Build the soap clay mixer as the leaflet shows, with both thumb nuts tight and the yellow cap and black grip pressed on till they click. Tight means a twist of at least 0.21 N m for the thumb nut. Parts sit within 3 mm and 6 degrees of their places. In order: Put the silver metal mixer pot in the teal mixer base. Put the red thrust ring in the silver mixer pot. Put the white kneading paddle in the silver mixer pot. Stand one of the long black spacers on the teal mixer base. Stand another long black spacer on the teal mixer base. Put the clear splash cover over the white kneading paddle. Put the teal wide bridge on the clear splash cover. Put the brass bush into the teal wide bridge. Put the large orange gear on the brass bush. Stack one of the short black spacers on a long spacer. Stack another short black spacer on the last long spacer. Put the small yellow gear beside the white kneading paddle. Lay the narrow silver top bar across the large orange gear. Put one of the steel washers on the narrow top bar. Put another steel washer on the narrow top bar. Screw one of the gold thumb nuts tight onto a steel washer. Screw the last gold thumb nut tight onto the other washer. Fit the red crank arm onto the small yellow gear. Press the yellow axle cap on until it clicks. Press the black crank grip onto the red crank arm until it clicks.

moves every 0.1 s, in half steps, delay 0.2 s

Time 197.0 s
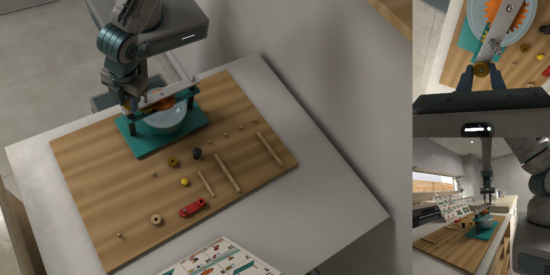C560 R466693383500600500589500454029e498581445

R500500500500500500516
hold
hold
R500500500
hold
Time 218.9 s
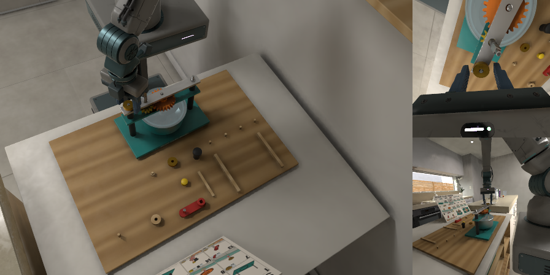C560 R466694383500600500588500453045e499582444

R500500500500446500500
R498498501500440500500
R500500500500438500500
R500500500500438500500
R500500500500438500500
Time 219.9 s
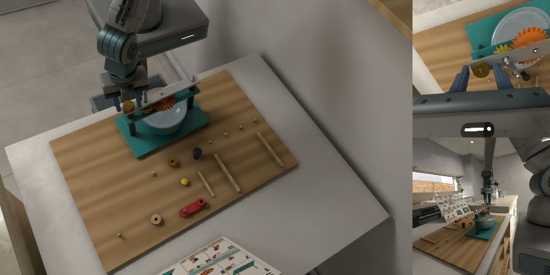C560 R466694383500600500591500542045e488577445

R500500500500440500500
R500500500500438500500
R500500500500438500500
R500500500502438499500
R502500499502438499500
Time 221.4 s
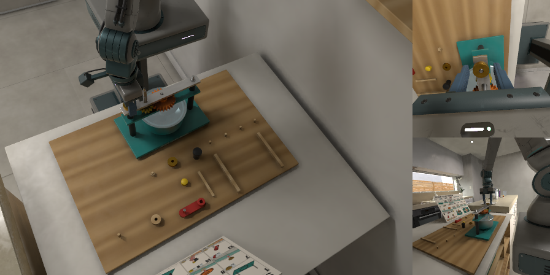C560 R465694384500600500443500582045e475574445

R500500500500448500500
R500500500500472500500
R500498500
hold
hold
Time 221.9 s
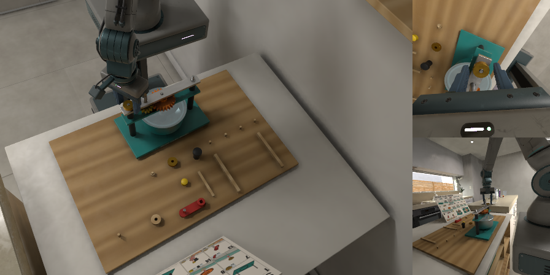C560 R465694383500600500412500547045e472574445

hold
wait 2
R500500500500500500493
hold
R500500500500500500493
hold
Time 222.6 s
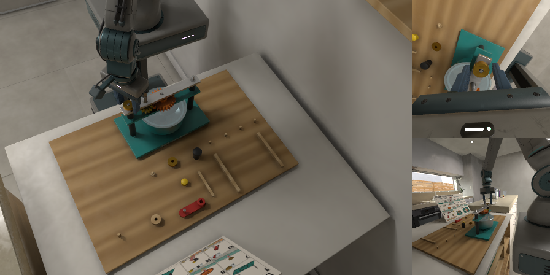C560 R465694383500600500412500547038e472574445

R500500500500500500493
hold
hold
hold
R500500500500500500493
R500500500500500500504
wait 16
R500500500500512500500
R500500500500544500500
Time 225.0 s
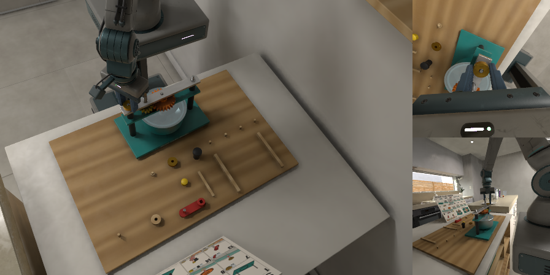C560 R465694383500600500412500547029e472574445

R500500500500570500500
R500500500500578500500
R500500500500578500500
R500500500500580500500
R500500500500580500500
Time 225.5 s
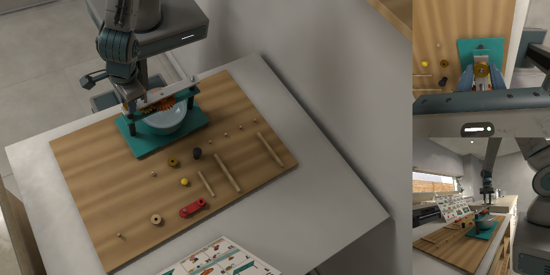C560 R465694384500600500446500584029e474574445

R500500500500580500500
R500500500500580500500
R500500500500580500500
R500500500500578500500
R500500500500578500500
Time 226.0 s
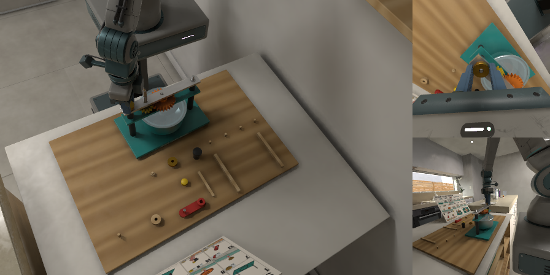C560 R465694384500600500518500598029e479575445

R500500500500580500500
R500500500500580500500
R500500500500580500500
R500500500500580500500
R500500500500580500500
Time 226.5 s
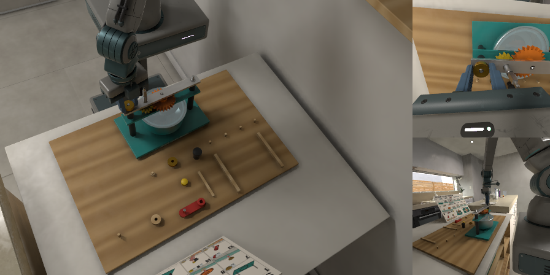C560 R466694383500600500580500560029e485576445

R500502500500578500500
R500502500500578500500
R500500500500580500500
R500500500500580500500
R500500500500566500500
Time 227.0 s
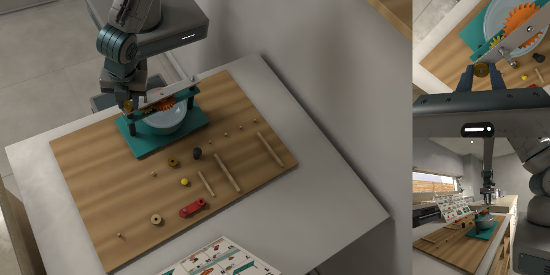C560 R466694383500600500599500490029e493579445

R500500500500536500500
hold
hold
R500500500500500500516
hold
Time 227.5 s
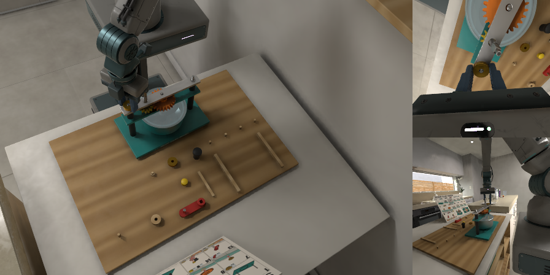C560 R466694383500600500588500453029e499582444

hold
hold
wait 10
R500500500500490500500
R500500500500466500500
R500500500500446500500
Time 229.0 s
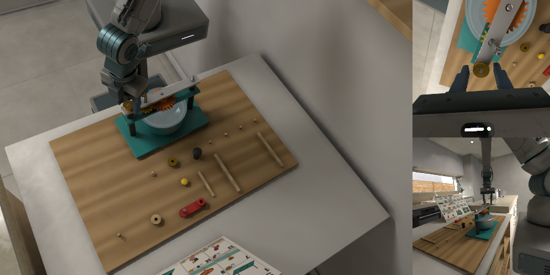C560 R466694383500600500589500454045e499582444

R498498501500440500500
R500500500500438500500
R500500500500438500500
R500500500500438500500
R500500500500440500500
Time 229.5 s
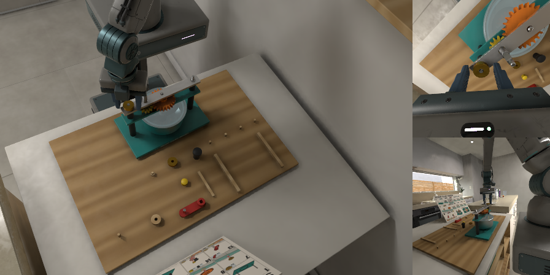C560 R466694383500600500600500503045e493579445

R500500500500440500500
R500498500500438500500
R498498501500438500500
R498500501500440500500
R500500500500440500500
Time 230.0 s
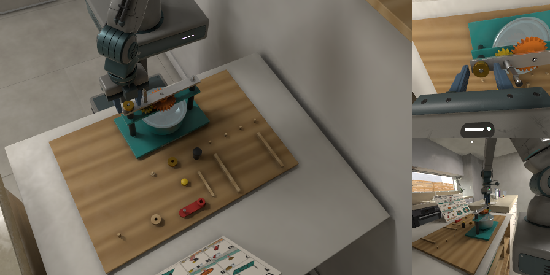C560 R466694383500600500582500557045e487577445

R500500500500438500500
R500500500500438500500
R500500500502438499500
R501500502502438499500
R501500502500440500500
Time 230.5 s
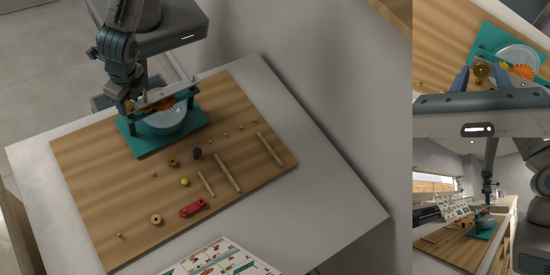C560 R465694384500600500537500593045e482575445

R500500500500440500500
R500500500500438500500
R500500500500438500500
R500500500500438500500
R500500500500440500500
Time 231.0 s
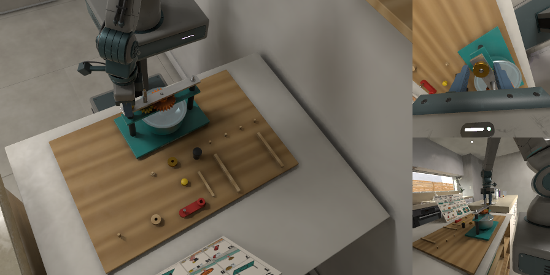C560 R465694384500600500480500598045e478575445

R499500498500440500500
R500500500500438500500
R500500500500438500500
R500500500500438500500
R500500500500448500500
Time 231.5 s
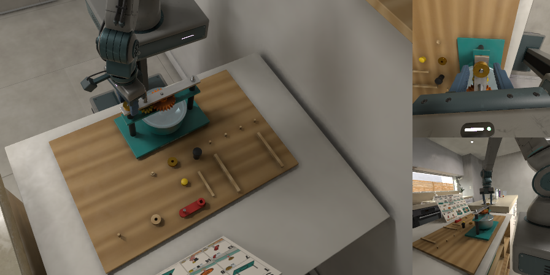C560 R465694383500600500429500571045e474574445

R500500500500472500500
hold
hold
hold
hold
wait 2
